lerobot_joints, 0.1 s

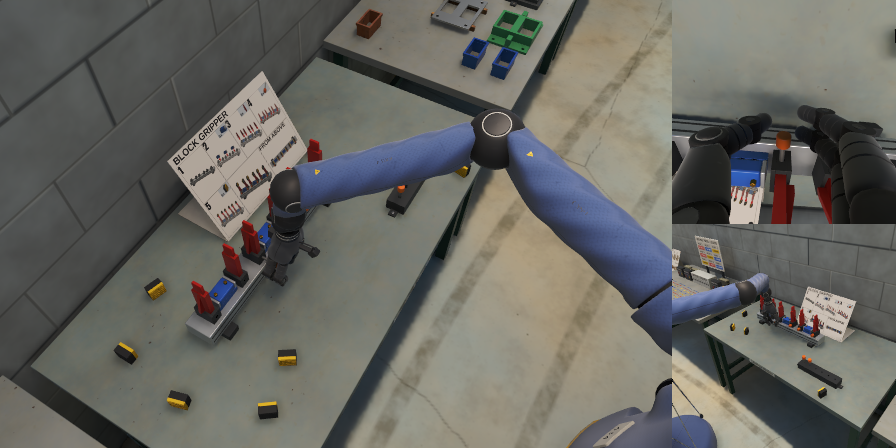R joints 94 15 -108 74 -70 3 43, 931 -9 101, 12 3 -99, -30 95 -1, 32, tips 0 -28 177, 15 27 178, -15 26 178. Torso joints 728. Base. Camera 299 433 1379, 41 -41 -82, -70 -71 0
{"j1.pos": 94.5, "j2.pos": 14.6, "j3.pos": -108.1, "j4.pos": 73.7, "j5.pos": -69.8, "j6.pos": 3.4, "j7.pos": 42.7, "grip.pos": 21, "thumb_x.pos": 0.0, "thumb_y.pos": -27.7, "thumb_z.pos": 176.6, "index_x.pos": 15.2, "index_y.pos": 26.6, "index_z.pos": 178.5, "middle_x.pos": -15.2, "middle_y.pos": 26.4, "middle_z.pos": 178.0, "t1.pos": 728.0, "forward.pos": 0.0, "left.pos": 0.0, "turn_left.pos": 0.0}

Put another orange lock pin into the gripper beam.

{"j1.pos": 94.7, "j2.pos": 15.7, "j3.pos": -108.6, "j4.pos": 75.1, "j5.pos": -69.5, "j6.pos": 3.7, "j7.pos": 42.9, "grip.pos": 21, "thumb_x.pos": 0.0, "thumb_y.pos": -27.6, "thumb_z.pos": 176.5, "index_x.pos": 15.2, "index_y.pos": 26.6, "index_z.pos": 178.4, "middle_x.pos": -15.2, "middle_y.pos": 26.5, "middle_z.pos": 178.0, "t1.pos": 730.3, "forward.pos": 0.0, "left.pos": 0.0, "turn_left.pos": 0.0}
